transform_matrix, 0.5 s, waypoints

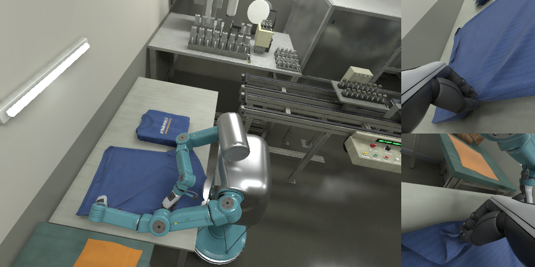R 361 185 50, -4 4 -100, 75 66 0, 0, tips 13 39 125, 22 47 124, 5 51 126. L 694 237 27, -1 0 -100, -55 83 1, 0, tips 16 -35 126, 22 -49 125, 7 -49 127. Base. Camera 267 682 1219, 1 -69 -73, -98 -15 13
right matrix: -0.661 0.750 -0.040 0.361 0.748 0.662 0.045 0.185 0.060 0.000 -0.998 0.050; gripper: 0.000; thumb: 0.013 0.039 0.125; index: 0.022 0.047 0.124; middle: 0.005 0.051 0.126
left matrix: -0.835 -0.551 -0.005 0.694 -0.551 0.835 0.004 0.237 0.003 0.006 -1.000 0.027; gripper: 0.000; thumb: 0.016 -0.035 0.126; index: 0.022 -0.049 0.125; middle: 0.007 -0.049 0.127
base: 0.000 0.000 0.000

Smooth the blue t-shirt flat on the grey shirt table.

right matrix: -0.732 0.663 -0.157 0.373 0.649 0.748 0.138 0.180 0.209 -0.001 -0.978 0.104; thumb: 0.019 0.070 0.110; index: 0.019 0.029 0.116; middle: 0.005 0.041 0.120
left matrix: -0.883 -0.470 -0.006 0.694 -0.470 0.883 0.002 0.221 0.004 0.004 -1.000 0.054; thumb: 0.019 -0.069 0.110; index: 0.018 -0.028 0.114; middle: 0.005 -0.037 0.120
